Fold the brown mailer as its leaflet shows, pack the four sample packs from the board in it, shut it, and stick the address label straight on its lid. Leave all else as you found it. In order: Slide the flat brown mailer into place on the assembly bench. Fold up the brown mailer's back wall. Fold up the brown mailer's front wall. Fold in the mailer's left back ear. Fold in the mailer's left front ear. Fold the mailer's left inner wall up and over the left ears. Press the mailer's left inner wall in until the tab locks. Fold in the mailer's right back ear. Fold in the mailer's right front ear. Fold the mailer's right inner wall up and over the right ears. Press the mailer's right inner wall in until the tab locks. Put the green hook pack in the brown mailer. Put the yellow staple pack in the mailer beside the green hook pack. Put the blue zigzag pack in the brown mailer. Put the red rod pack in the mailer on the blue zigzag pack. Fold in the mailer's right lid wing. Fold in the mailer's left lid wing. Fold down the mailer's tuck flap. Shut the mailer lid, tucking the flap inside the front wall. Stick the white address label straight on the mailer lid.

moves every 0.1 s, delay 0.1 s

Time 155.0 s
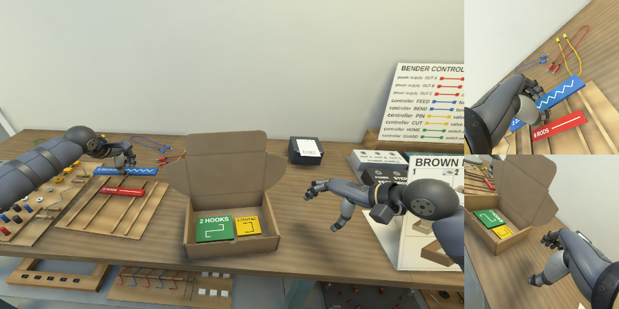C538 R560616334472596509455479587080t515499624i521594626m504594625r488594621l472594607e623607247 L414622381499600501493501400027t516475624i521432625m504432624r488433622l472434609e383576283

L525489457e481494477
L527496454e483494478
L528499454
L528500454
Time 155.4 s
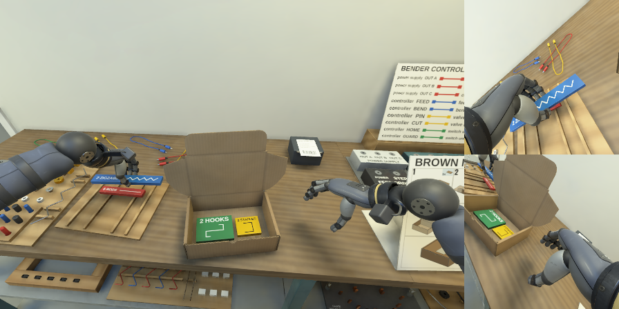C538 R560616334472596509455479587080t515499624i521594626m504594625r488594621l472594607e623607247 L425619364499600501493501400027t516475624i521432625m504432624r488433622l472434609e375573273

L528500453
L528500454
L531500457
L536500462499499500500
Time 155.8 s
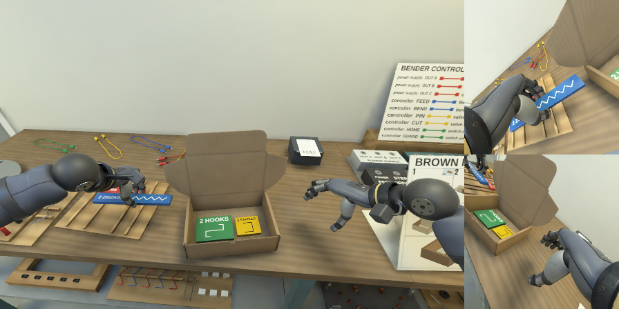C538 R560616334472596509455479587080t515499624i521594626m504594625r488594621l472594607e623607247 L437619344499600501493501400027t516475624i521432625m504432624r488433622l472434609e372574268

L544500476499497500500e514506523
L551500490498495499500
L554500500499494500500
L554501504499494500500
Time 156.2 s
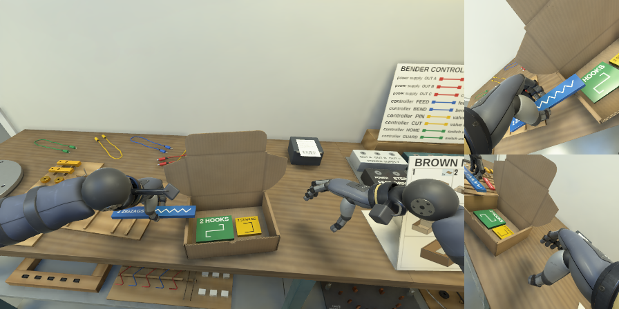C538 R560616334472596509455479587080t515499624i521594626m504594625r488594621l472594607e623607247 L458619337500600501500501400027t516475624i521432625m504432624r488433622l472434609e383579282

L554500506500494500500
L553499506500494500500e551506540
L553498506500494500500e552503535
L553499507500494500500e555503530
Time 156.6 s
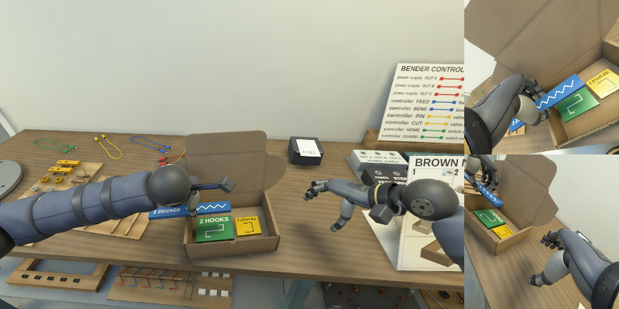C538 R560616334472596509455479587080t515499624i521594626m504594625r488594621l472594607e623607247 L482619340500600500510500400027t516475624i521432625m504432624r488433622l472434609e405582300

L553500506500494500500
L549499506501494500500
L530499503
L509499500t498485496m501503499r500503499
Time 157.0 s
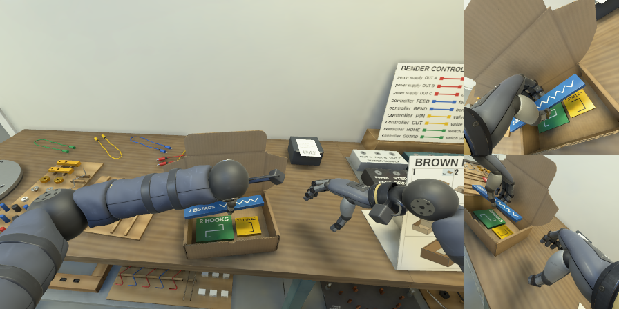C538 R559616333472596509455479587080t515499624i521594626m504594625r488594621l472594607e622607247 L501619342499600500518500402027t516475624i521432625m504432624r488433622l472434609e426583307

hold
hold
L500500500
hold
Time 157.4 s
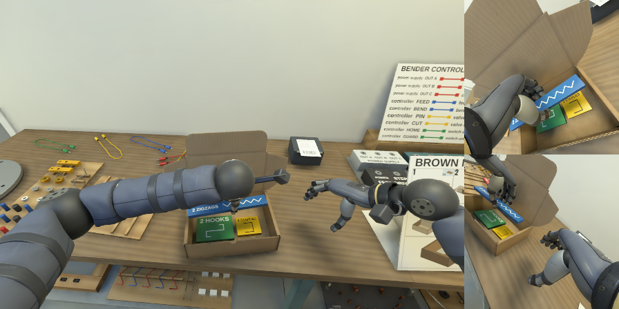C538 R560616334472596509455479587080t515499624i521594626m504594625r488594621l472594607e623607247 L502618342500600501518501402027t515475624i521432625m504432624r487433622l472434609e427583308

L501509500500501500500
L500526501500504500500
L499538501500506500500e493514493
L499541501500507500500e493514493
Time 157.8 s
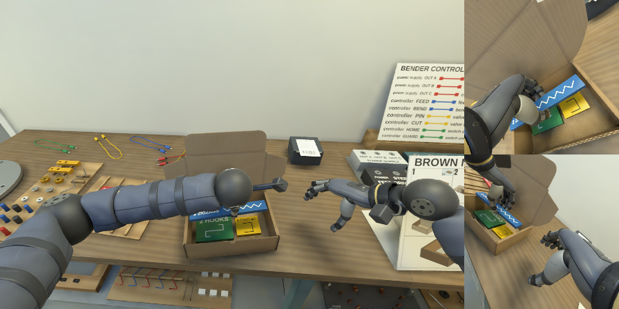C538 R560616334472596509455479587080t515499624i521594626m504594625r488594621l472594607e623607247 L502631342499600500511501401027t515475624i521432625m504432624r487433622l472434609e425588306

L500534500500505500500
L501524499
L500513500
hold
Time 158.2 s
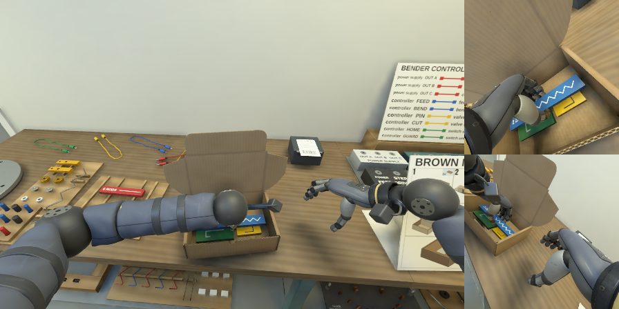C538 R560616334472596509455479587080t515499624i521594626m504594625r488594621l472594607e623607247 L502640342499600500508500400027t515475624i521432625m504432624r487433622l472434609e424592303

hold
hold
Lt500489498i499506499m500502500r500502499
Lt500496499i500502500m500501500r500501500
Lt500501500i500499500m500499500r500499500l500499500
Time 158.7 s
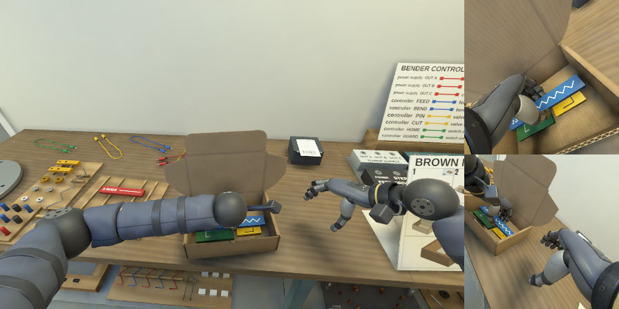C538 R560616334472596509455479587080t515499624i521594626m504594625r488594621l472594607e623607247 L502640342500600500508500400028t515475624i521432625m504432625r487432622l472434609e424592303

Lt500502500i500498500m500498500r500498500l500497500
Lt500503500i500497500m500496500r500496500l500496500
Lt500504500i500496500m500496500r500496500l500495500
Lt500508500i500492500m500492500r500490500l500486500
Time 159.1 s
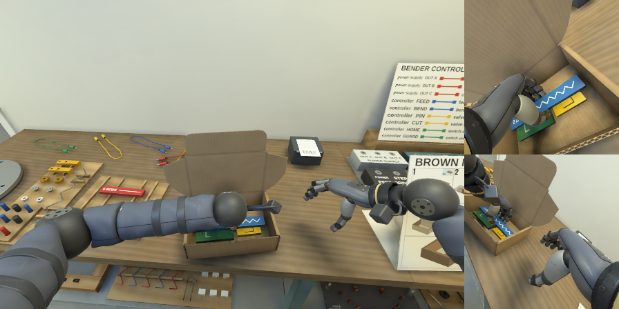C538 R560616334472596509455479587080t515499624i521594626m504594625r488594621l472594607e623607247 L502640342500600500508500400035t515478624i521429625m504428625r487428622l472430609e424592303

Lt500507500i500492500l500488500
Lm500495500
hold
hold
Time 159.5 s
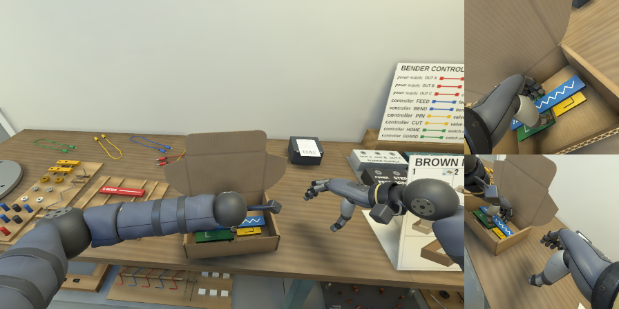C538 R560616334472596509455479587080t515499624i521594626m504594625r488594621l472594607e623607247 L502640342500600500508500400049t515485624i521421625m504421625r487420622l472418610e424592304

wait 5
L500497500
L500479500500497500500
L499460500500495500500
L490455498499495500500e495478507
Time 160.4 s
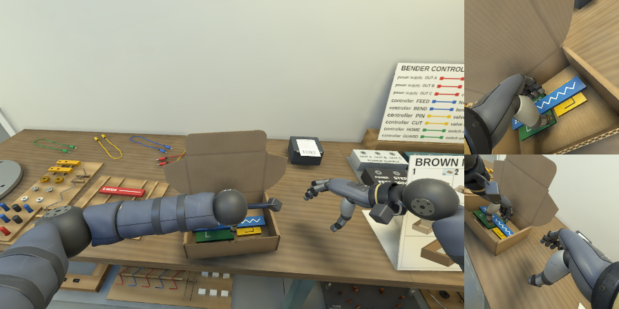C538 R560616334472596509455479587080t515499624i521594626m504594625r488594621l472594607e623607247 L502633343500600501511501401049t515485624i521421625m504421625r487420622l472418610e425589305

L479460497499497500500
L465475496499500500500
L454490495500503500500
L450497494500505500500
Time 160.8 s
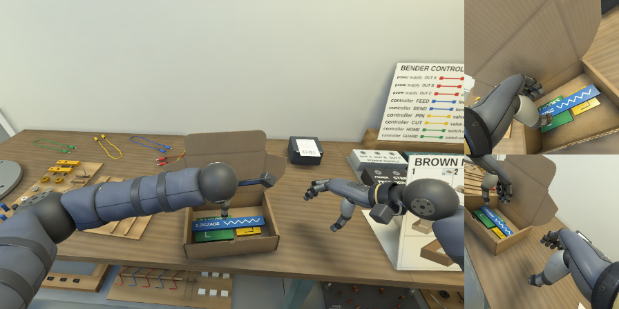C538 R560616334472596509455479587080t515499624i521594626m504594625r488594621l472594607e623607247 L487619341500600500513500401049t515485624i521421625m504421625r487420622l472418609e411583302

L451499493500506500500e451492473
L452500493499506500500e451490469
L451500494499505500500e453491464
L451500494500505500500e457489461
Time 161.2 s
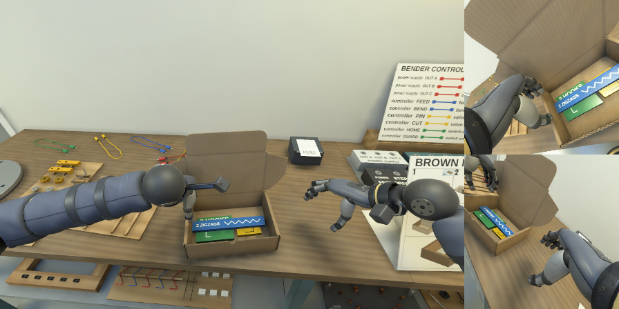C538 R560616334472596509455479587080t515499624i521594626m504594625r488594621l472594607e623607247 L468619338500600500505500400049t515485624i521421625m504421625r487420622l472418609e389580289

L451500495500505500500
L451500499500505500500
L452501505500504500500
L456502516500503500500
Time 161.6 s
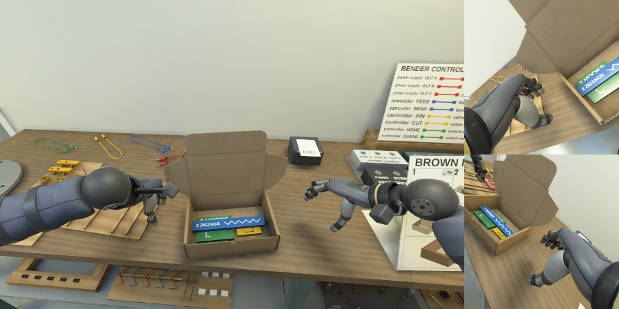C538 R560616334472596509455479587080t515499624i521594626m504594625r488594621l472594607e623607247 L446619338500600500497500400049t515485624i521421625m504421625r487420622l472418609e374575270

L460503527
L464504534
L467504537
L469503538
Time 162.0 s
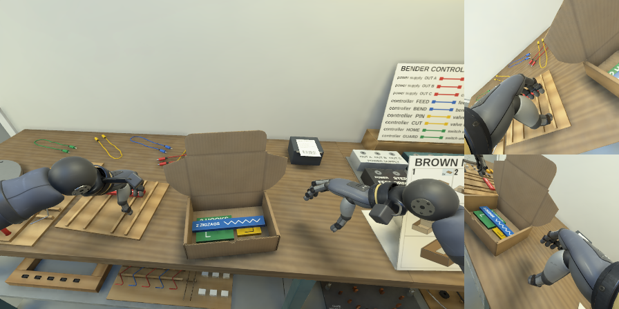C538 R560616334472596509455479587080t515499624i521594626m504594625r488594621l472594607e623607247 L427621352500600499495499400049t515485624i521421625m504421625r487420622l472418609e372573267

L469503537
L468504537e507499513
L469506536
L474515531
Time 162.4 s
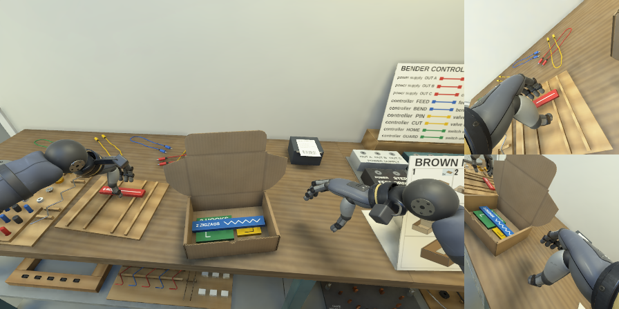C538 R560616334472596509455479587080t515499624i521594626m504594625r488594621l472594607e623607247 L413623369500600499495499400049t515485624i521421625m504421625r487420622l472418609e375574273

L480523523
L489517512
L497506503
hold
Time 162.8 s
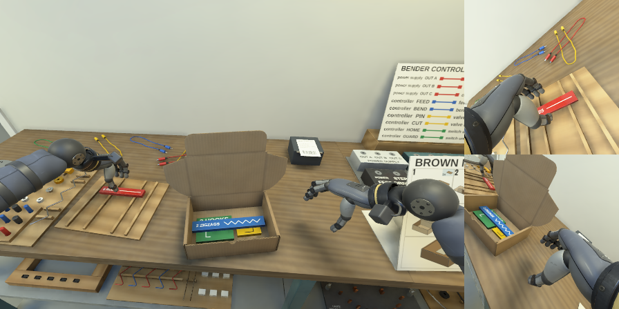C538 R560616333472596509455479587080t515499624i521594626m504594625r488594621l472594607e623607246 L408630375500600500495500400049t515485624i521421625m504421625r487420622l472418609e378577276

hold
hold
hold
L500512499
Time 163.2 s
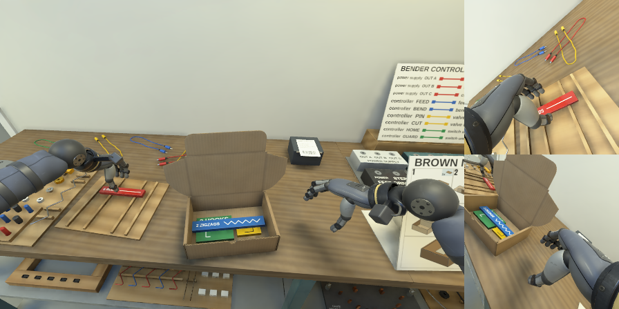C538 R560616334472596509455479587080t515499624i521594626m504594625r488594621l472594607e623607247 L408629375500600500495500400049t515485624i521421625m504421625r487420622l472418609e378577276

L501523499
L501526499
L500522500
L500513500
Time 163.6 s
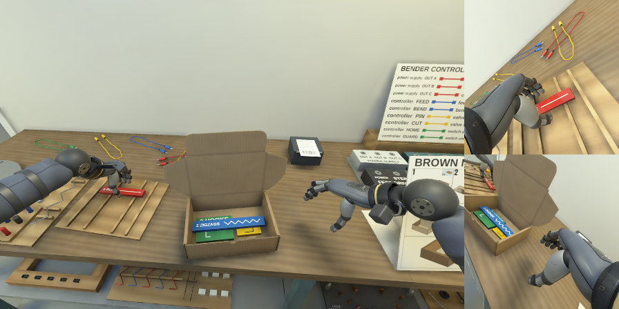C538 R560616334472596509455479587080t515499624i521594626m504594625r488594621l472594607e623607247 L408638375500600500495500400049t515485624i521421625m504421625r487420622l472418609e379581276

hold
hold
hold
hold
Lt500491500i500508500m500508500r500509500l500507500
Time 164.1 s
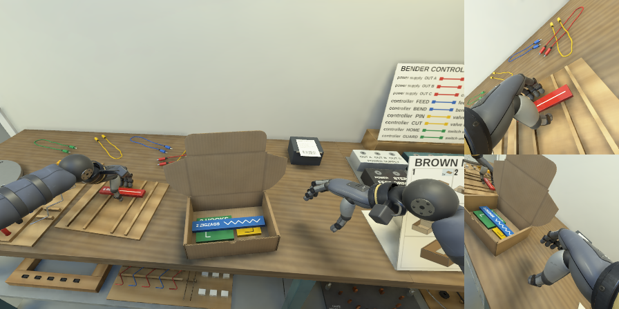C538 R560616334472596509455479587080t515499624i521594626m504594625r488594621l472594607e623607247 L408641375500600500495500400049t515485624i521421625m504421625r487420622l472419610e379581276

Lt500487500i500512500m500511500r500512500l500511500
Li500512500m500511500r500512500l500511500
Lt500490500i500512500m500512500r500513500l500511500
Li500505500m500510500r500501500
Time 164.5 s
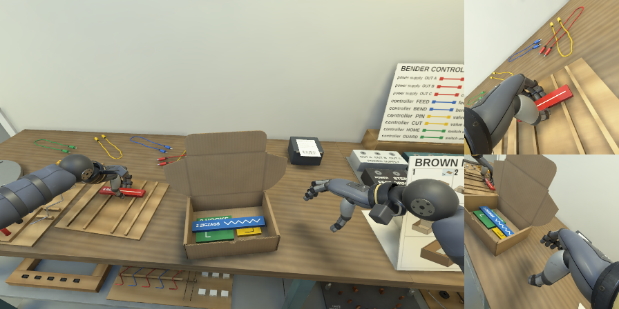C538 R560616334472596509455479587080t515499624i521594626m504594625r488594621l472594607e623607247 L408640375500600500495500400025t516475625i521435626m504435626r487435623l472433610e379581276

Lt500500499i500501500m500499500r501502499l501506500
Lt500492498i500503499m500498499r501503499
Lt500485496i499506498m500500498r500503499
Lt501482495i499508497m500504498
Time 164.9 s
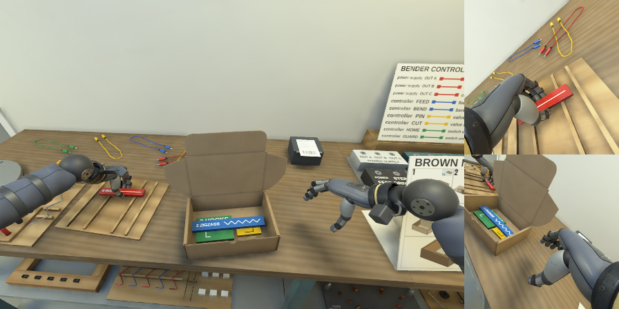C538 R560616334472596509455479587080t515499624i521594626m504594625r488594621l472594607e623607247 L408640375500600500495500400024t516474624i521435626m504434625r488435622l473437610e379581276

Lr500503499
Lt500483495i500511497m500505499l500501500
hold
hold
hold
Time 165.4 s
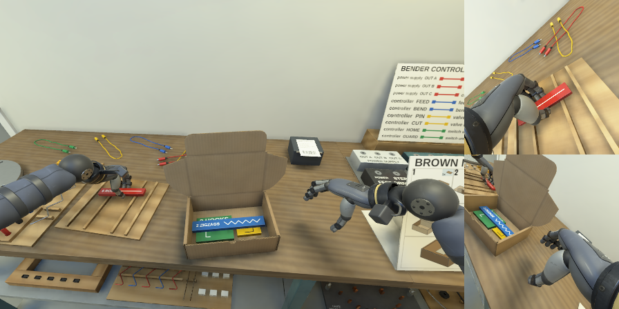C538 R560616334472596509455479587080t515499624i521594626m504594625r488594621l472594607e623607247 L408640375500600500495500400023t516473624i521435626m504435625r487435622l473438610e379581276

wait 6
L500495500
L500487500
L501473499t499484495
L502459498e495483500
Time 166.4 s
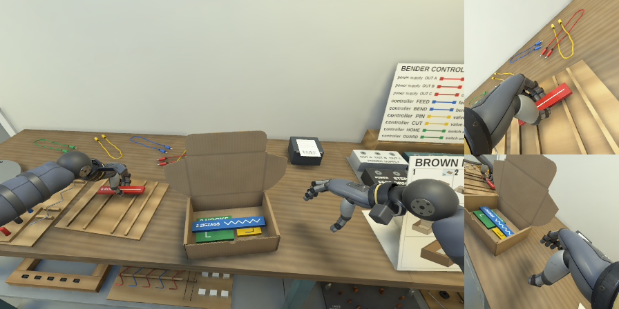C538 R560616333472596509455479587080t515499624i521594626m504594625r488594621l472594607e623607246 L408635375500600500495500400023t516473624i521435626m504435625r487435622l473438610e378579275

L508458491
L518468478
L526481468
L530491464
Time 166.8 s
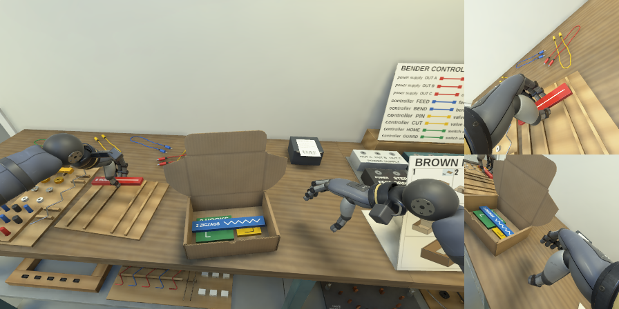C538 R560616334472596509455479587080t515499624i521594626m504594625r488594621l472594607e623607247 L415620366500600500495500400023t516473624i521435626m504435625r487435622l473438610e374573271

L532497462
L533499462
L533499462
L533499462
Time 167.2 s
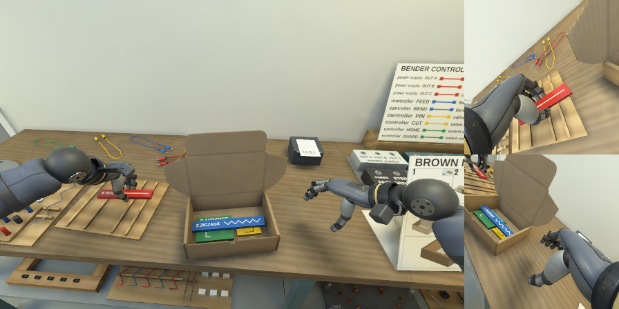C538 R560616334472596509455479587080t515499624i521594626m504594625r488594621l472594607e623607247 L431619347500600501496500400023t516473624i521435626m504435625r487435622l473438610e371573266

L536499467e503501505
L541499473499499500500e508502516
L546499483499497500500t498483495
L548499495499496500500
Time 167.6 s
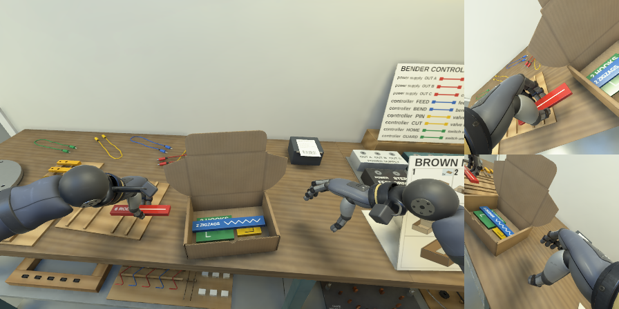C538 R560616334472596509455479587080t515499624i521594626m504594625r488594621l472594607e623607247 L450619337500600500499500400023t515473624i521435626m504435625r487435622l473438610e376575273

L550500502499496500500
L550500505500495500500
L550499506500495500500
L550499506500495500500e547506537
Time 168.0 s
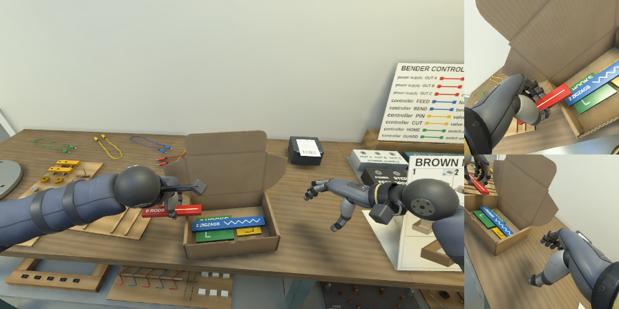C538 R560616334472596509455479587080t515499624i521594626m504594625r488594621l472594607e623607247 L469619339500600500505500400023t515473624i521435626m504435625r487435622l473438610e393581291

L549499505500495500500e549503533
L549500505500495500500e550505528
L550500506500495500500e551505524
L550499506500495500500e553500521
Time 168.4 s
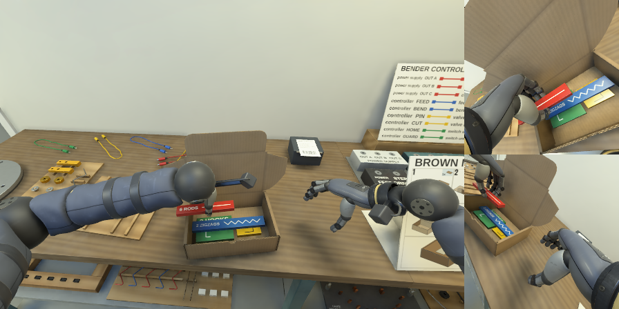C538 R560616334472596509455479587080t515499624i521594626m504594625r488594621l472594607e623607247 L492619341500600499513499401023t515473624i521435626m504435625r487435622l473438610e415583304

L538499504501496500500
L517499501501498500500
hold
hold
